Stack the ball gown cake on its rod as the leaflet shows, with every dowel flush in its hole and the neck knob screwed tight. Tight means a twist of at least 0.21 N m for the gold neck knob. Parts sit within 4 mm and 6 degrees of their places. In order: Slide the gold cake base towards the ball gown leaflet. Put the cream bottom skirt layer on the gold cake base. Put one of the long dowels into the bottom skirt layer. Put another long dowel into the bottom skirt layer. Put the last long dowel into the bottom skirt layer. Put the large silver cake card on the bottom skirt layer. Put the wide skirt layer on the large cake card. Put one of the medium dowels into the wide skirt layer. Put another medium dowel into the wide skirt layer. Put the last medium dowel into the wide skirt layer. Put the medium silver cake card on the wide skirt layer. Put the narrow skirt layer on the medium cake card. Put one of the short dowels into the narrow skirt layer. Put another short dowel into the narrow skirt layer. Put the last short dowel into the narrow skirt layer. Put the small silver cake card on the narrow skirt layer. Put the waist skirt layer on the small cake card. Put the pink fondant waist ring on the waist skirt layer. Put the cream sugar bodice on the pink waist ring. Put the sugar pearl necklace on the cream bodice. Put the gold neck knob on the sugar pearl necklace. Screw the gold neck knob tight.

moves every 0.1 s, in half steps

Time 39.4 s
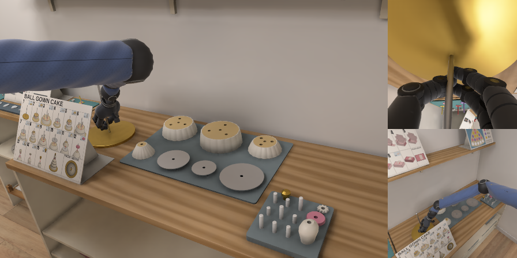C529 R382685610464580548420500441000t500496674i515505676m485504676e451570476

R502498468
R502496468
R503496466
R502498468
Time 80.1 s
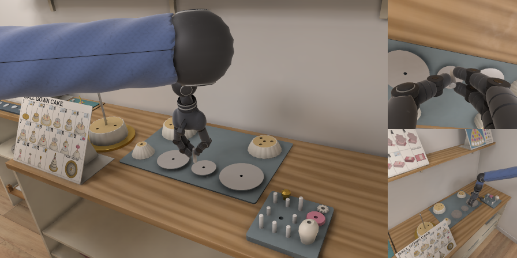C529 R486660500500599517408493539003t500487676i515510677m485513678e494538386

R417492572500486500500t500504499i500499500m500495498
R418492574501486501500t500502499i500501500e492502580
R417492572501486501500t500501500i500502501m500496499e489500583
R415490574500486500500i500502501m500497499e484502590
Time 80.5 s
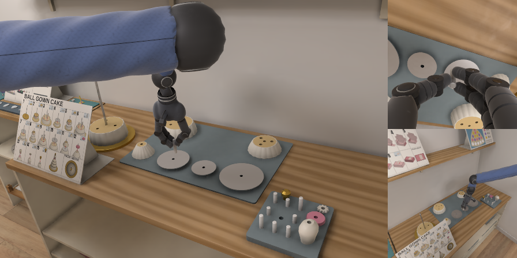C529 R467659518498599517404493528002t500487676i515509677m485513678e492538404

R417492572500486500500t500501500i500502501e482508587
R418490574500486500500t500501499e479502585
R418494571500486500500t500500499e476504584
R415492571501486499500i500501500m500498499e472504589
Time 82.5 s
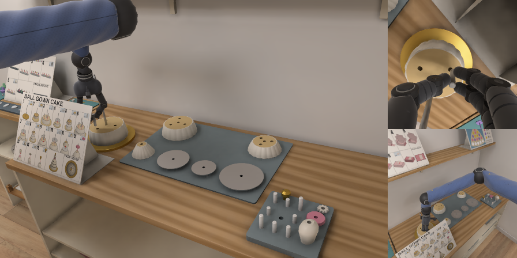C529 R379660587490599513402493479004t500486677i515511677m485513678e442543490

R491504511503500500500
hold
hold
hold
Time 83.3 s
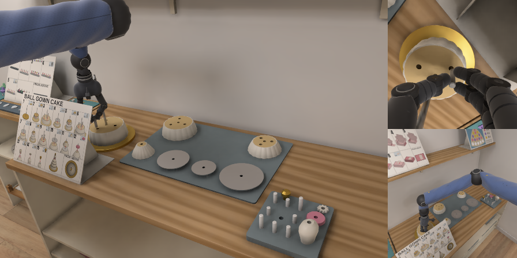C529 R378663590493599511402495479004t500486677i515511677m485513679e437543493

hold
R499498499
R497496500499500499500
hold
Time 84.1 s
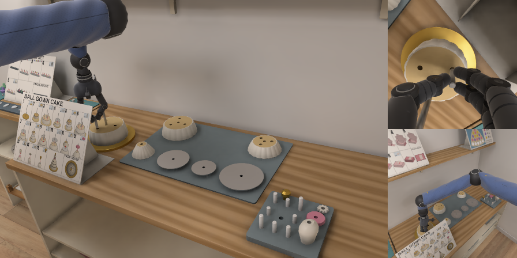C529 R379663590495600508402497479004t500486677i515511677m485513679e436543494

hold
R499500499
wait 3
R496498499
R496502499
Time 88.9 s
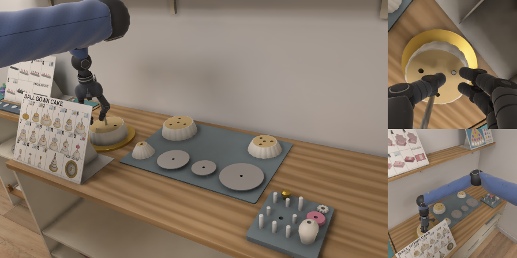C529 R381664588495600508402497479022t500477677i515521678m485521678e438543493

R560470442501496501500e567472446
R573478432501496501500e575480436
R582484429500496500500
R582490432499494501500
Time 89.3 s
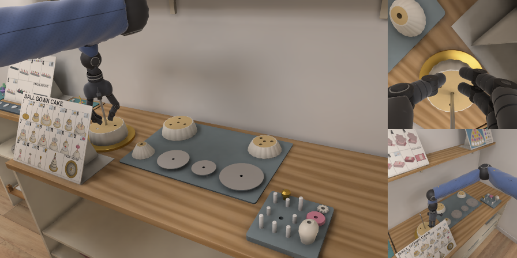C529 R396659574495599510403497477022t500477677i515521678m485521678e454538479

R582492432499494501500
R580492431
R580494431500496500500e559492420
R580496431500496500500e556490423
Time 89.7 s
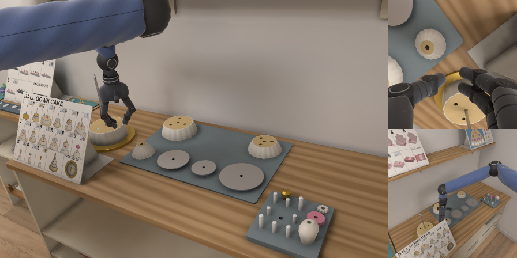C529 R415658560494599510404497473022t500477677i515521678m485521678e469536462

R582496429499496501500e552494422
R582496429499496501500e549496419
R579498429500496500500e545496417
R576502426500496500500e545500414
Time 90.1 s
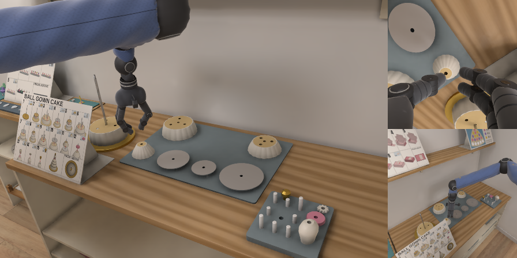C529 R433658544493599510405496470022t500477677i515521678m485521678e480534443

R576498426500496500500e541498413
R576498423500496500500e537498411
R573502421499496501500e534500411
R572502419499496501500e528500411
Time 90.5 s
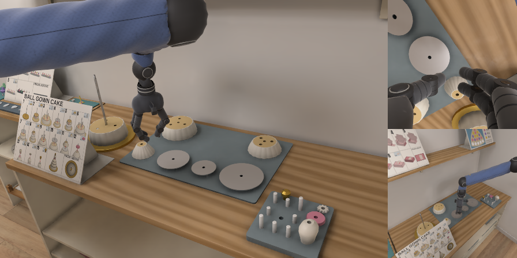C529 R450658528492599510406495467022t500477677i515521678m485521678e488533424

R571502421500496500500e527502410
R569500422500496500500e523500411
R569502419500496500500e518498413
R571504418
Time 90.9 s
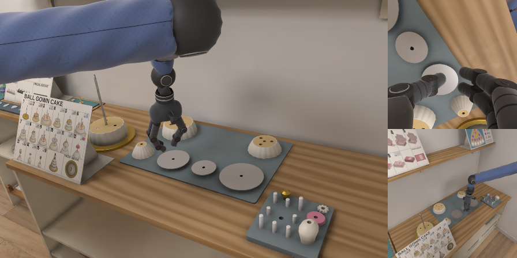C529 R465660511491599510407495464022t500477677i515521678m485521678e493533404

R569502419500496500500
R568506418
R569502419500496500500
R571502418500496500500e501498421
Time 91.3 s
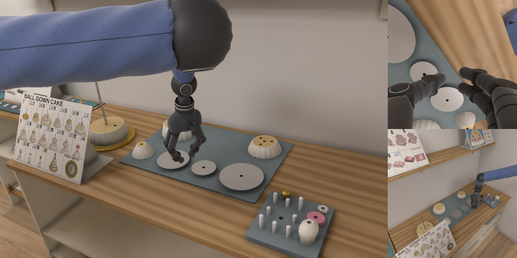C529 R481661493490599511408495462022t500477677i515521678m485521678e495534384

R569504419500496500500e500500425
R569504419500496500500e497500431
R569504419
R571504418500496500500
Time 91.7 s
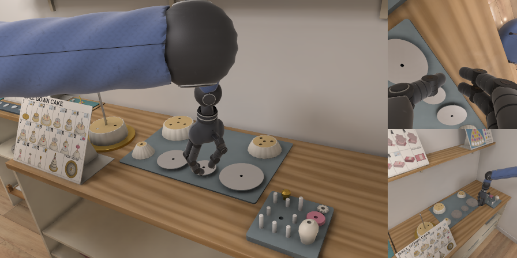C529 R497662476489599511409494459022t500477677i515521678m485521678e494533368

R568510418
R571506421500496500500
R571508421499496501500
R572510419500496500500
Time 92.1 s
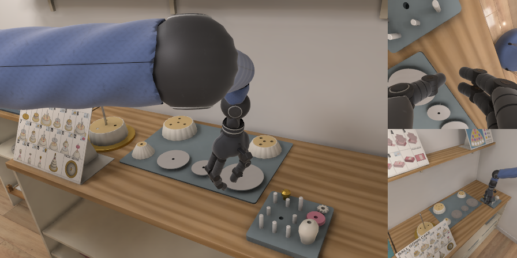C529 R511664461488599511410494456022t500477677i515521678m485521678e492535355

R569512419500496500500e494500465
R568516420499496499500
R566520425499496499500
R553526437
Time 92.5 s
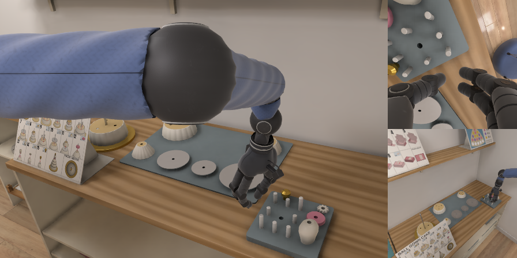C529 R528669442486599510412493453022t500477677i515521678m485521678e491535347

R533530457
R517524478
hold
hold
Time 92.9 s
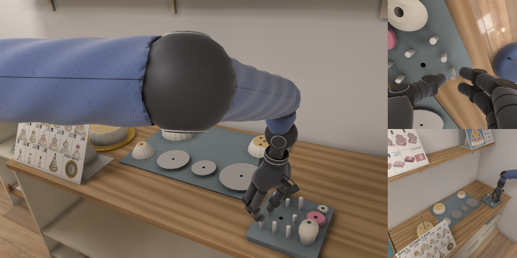C529 R534674435486599510412493453022t500477677i515521678m485521678e490537346

hold
R496496499
hold
R496500499
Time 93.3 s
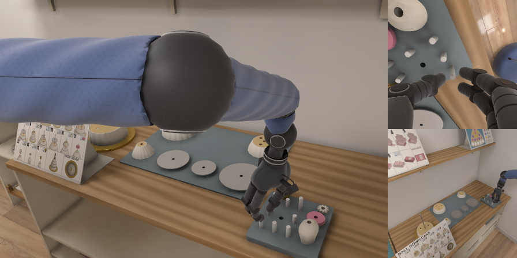C529 R534674435487599510412493453022t500477677i515521678m485521678e490537346

R494512500
R493526501
R494530500
R496524499
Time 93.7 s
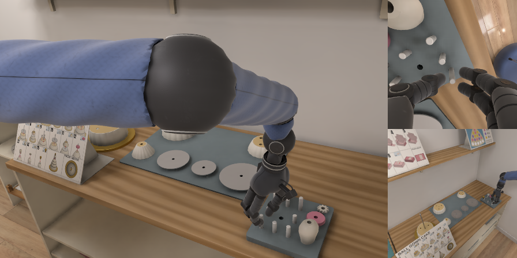C529 R533678436487599510412493453022t500477677i515521678m485521678e491539348

R496512499
hold
hold
hold
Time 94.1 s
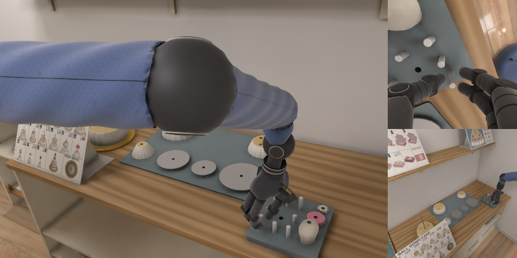C529 R533681435487599510412493453022t500477677i515521678m485521678e491539349

hold
hold
R497496500
R497494500
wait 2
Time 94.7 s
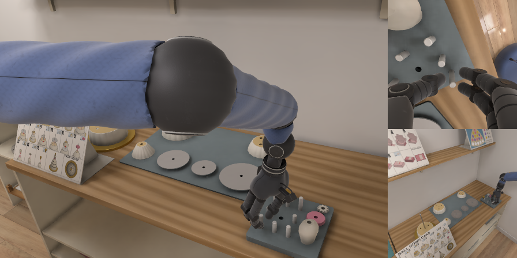C529 R533681436487599510412493453022t500477677i515521678m485521678e491539348

R497496500
Rt500505499i500496500m500496500
Rt500506499
Rt500505500i500496500m500495500
Rt500504500i500496500m500495500
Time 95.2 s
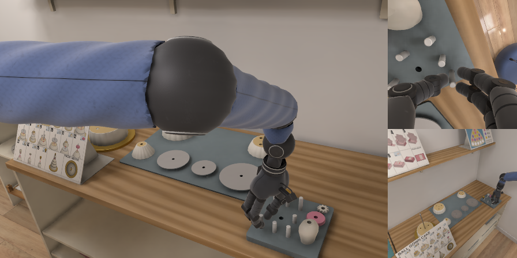C529 R533681436487599510412493453013t500482676i515517678m485517678e491539349

Rt500504500i500496500m500495500
Rt500503499i500498499m500498499
Rt500511496i500492497m500492497
Rt500516493i500488495m500488495
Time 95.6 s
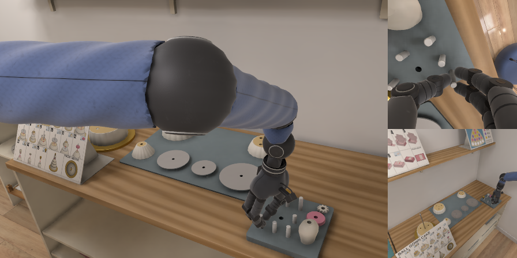C529 R533681436487599510412493453004t500487676i515513677m485513677e491539349

Rt500511495i500492497m500490496
Rt500508496i500497499m500489496
Rt500506498i500501501m500491497
Rt500505498
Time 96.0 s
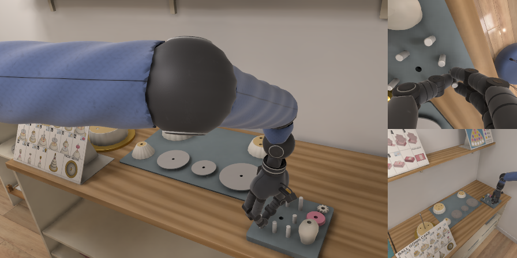C529 R533681436487599510412493453000t500489675i515506675m485514678e491539349

Rt500504498i500502501
Rt500504499i500502501m500493498
Rt500503499i500502501m500494498
R497486500t500503499i500502501m500493498
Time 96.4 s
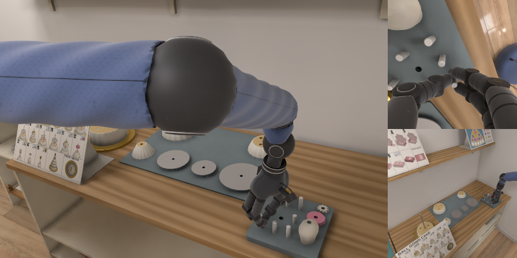C529 R533681436487599510412493453000t500488676i515508676m485514678e491539349

R497478500m500494498
R496470499t500502499i500502501m500495498
R496468499m500495499e503490503
R499468499t500501500i500502501m500496499
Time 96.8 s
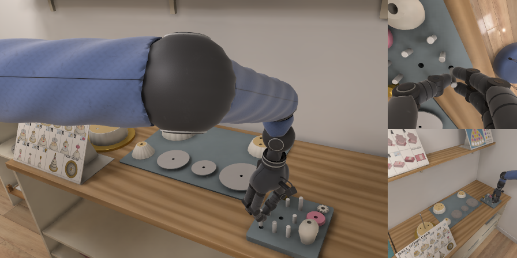C529 R533675436487599510412493453002t500488676i515509676m485514678e490537347

R497472500m500495499
R497482500m500496499
R497490500m500497499
Rt500501500i500502501
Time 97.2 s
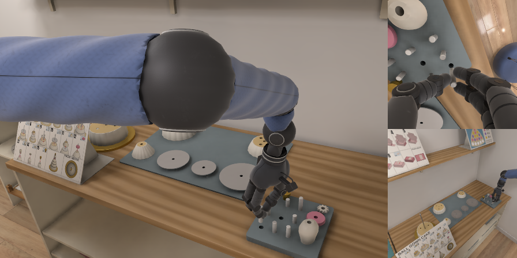C529 R533672436487599510412493453003t500487677i515510677m485513678e490536346

Rm500498499
R494494500
R494478503t500501499i500501500m500499499
R490464510i500501500
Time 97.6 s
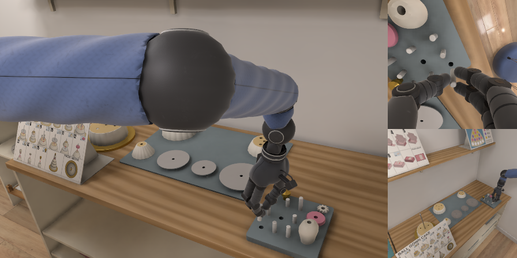C529 R533670436487599510412493453004t500486677i515512678m485514678e490536345

R473466529500496500500
R454476553500490500500
R438484574500486500500t500504499i500498499m500496499e510492551
R431486584500486500500t500505498i500497499m500495498
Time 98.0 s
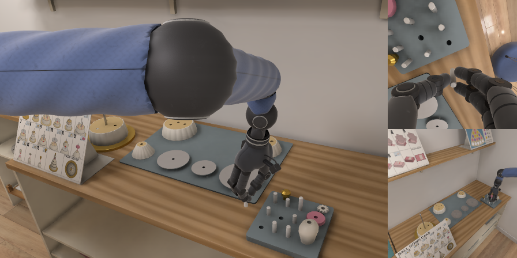C529 R522666449486599509416494447003t500487676i515512677m485513678e491534350

R428486586500486500500
R426488585499486501500
R426488585500486503500t500502499m500496499e512494575
R426490585501486501500
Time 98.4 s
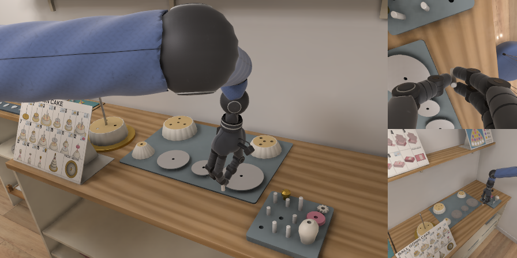C529 R507664467485599507422493438002t500487676i515510677m485514678e494533364

R428488587500488500500i500501500
R428490587500488500500
R426490588501488501500t500502500e504500579
R427492585501488501500e502496582
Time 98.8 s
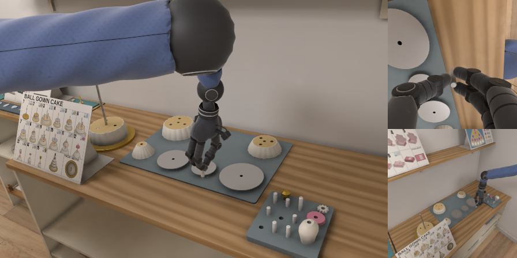C529 R492663486484599506428493431003t500487676i515511677m485513678e495532380

R426490585500490500500e499500585
R426490585500490500500m500497499e496500588
R426492585501488501500t500502499e490500590
R426490588503488500500t500501499i500501500m500498499
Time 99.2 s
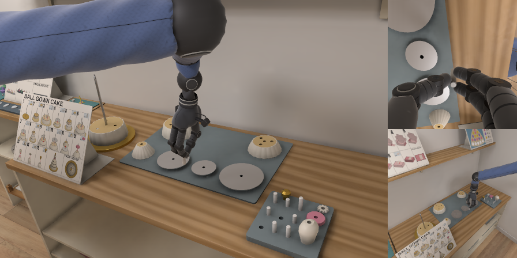C529 R477661505483599505434492426003t500487677i515511677m485513678e493531399

R426492588501488499500i500501501
R428490587500488500500
R429492585500490500500t500502499m500497499
R426492585501490499500t500503499i500499499m500496499e473502593
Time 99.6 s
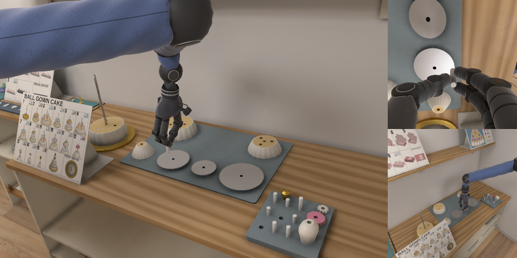C529 R462660524483599503440493420004t500487676i515512678m485513678e489532419

R426492585501488499500e467502596
R426492585501488501500i500499500e463506594
R426492585501490501500e460506594
R428490587501490499500
